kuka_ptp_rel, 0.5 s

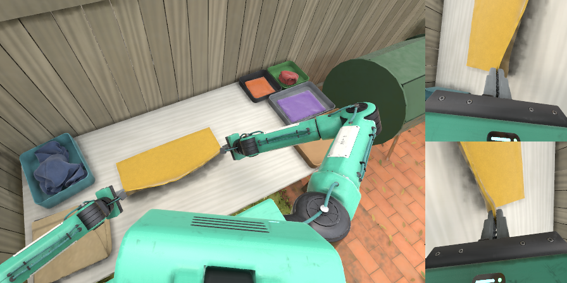R joints 77 65 -119 115 21 -37 -2, 539 -313 134, 56 17 -81, 82 0 57, 3. L joints 51 57 -88 118 26 -41 -14, 528 185 144, 53 -37 -76, -82 0 -57, 3. Torso joints 805. Base. Camera 79 4 1067, 47 -25 -85, -44 -90 2

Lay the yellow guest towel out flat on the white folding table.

R: PTP_REL {A1 -11.95, A2 1.01, A3 3.57, A4 0.65, A5 -17.17, A6 -1.33, A7 10.05}
R: GRIP(0.5)
L: PTP_REL {A1 -11.09, A2 0.02, A3 1.79, A4 0.48, A5 -16.18, A6 1.22, A7 7.13}
L: GRIP(0.0)
